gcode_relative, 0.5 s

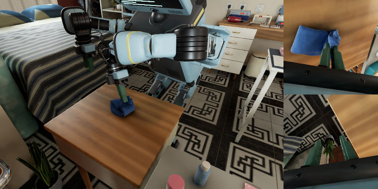R 471 -183 269, 0 0 -100, 17 99 0, 42. L 494 80 213, 11 42 -90, 22 88 43, 5. Base. Camera 858 478 620, -63 -52 -58, -64 77 1

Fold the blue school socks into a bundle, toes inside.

T2 G91 G1 X-1.9 Y-6.7 Z-6.7 A2.1 B0.0 C-2.5 S0.0
